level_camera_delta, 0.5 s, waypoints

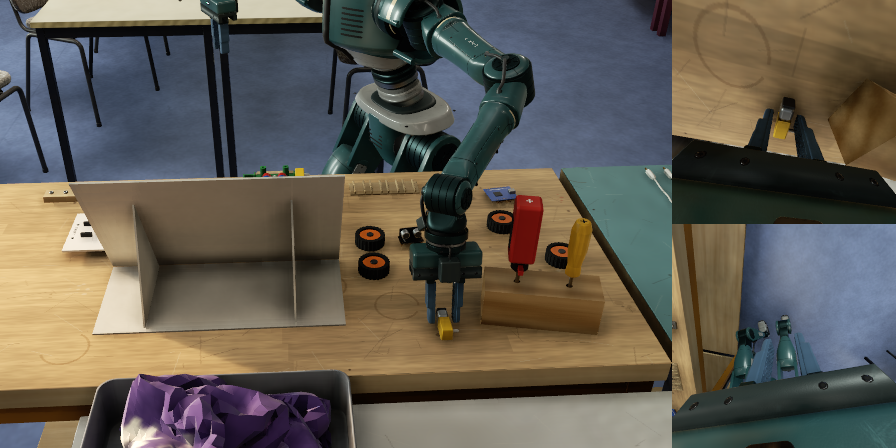R -277 640 1810, 0 100 0, -50 0 86, 30. L 178 819 1010, 1 98 -21, 100 0 6, 30. Base. Camera 844, 0 54 84, 100 0 0

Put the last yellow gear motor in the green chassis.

R500500499 L500502500501499500493 B500500500
